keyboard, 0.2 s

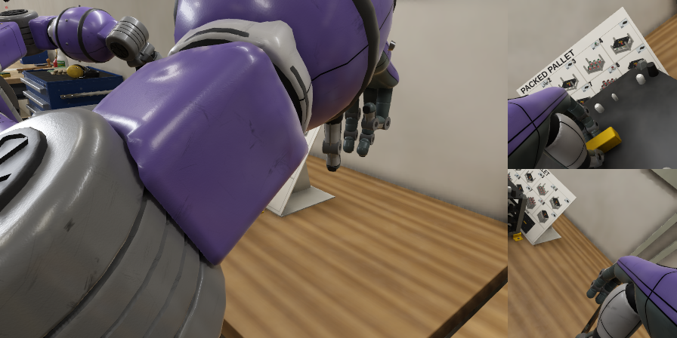R 106 143 433, 0 100 0, 56 0 83, 50, tips 15 14 124, 23 79 125, 6 80 126, -10 40 66. L -172 234 933, 1 100 4, -77 3 -64, 11, tips 15 -33 124, 24 -59 125, 7 -59 126, -10 -42 56. Base. Camera 451, 0 36 93, 100 0 0

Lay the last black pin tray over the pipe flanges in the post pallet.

L> f3 s1 x11
